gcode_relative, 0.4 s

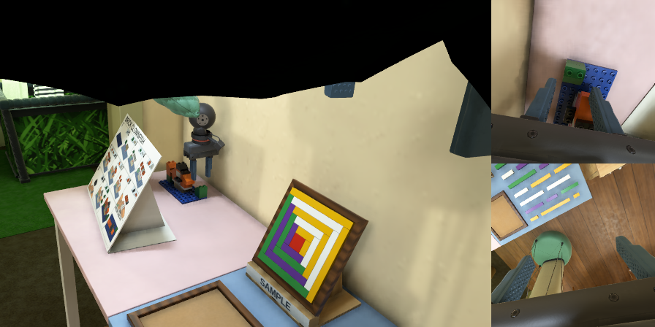R 600 -434 617, 0 0 -100, 0 -100 0, 110. L 781 635 85, 0 0 -100, -97 -26 0, 45. Base. Camera 423 -633 672, 35 86 -38, 93 -35 6

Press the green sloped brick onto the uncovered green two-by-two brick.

T1 G91 G1 X-0.8 Y0.0 Z0.4
T2 G91 G1 X-22.3 Y44.5 Z80.8
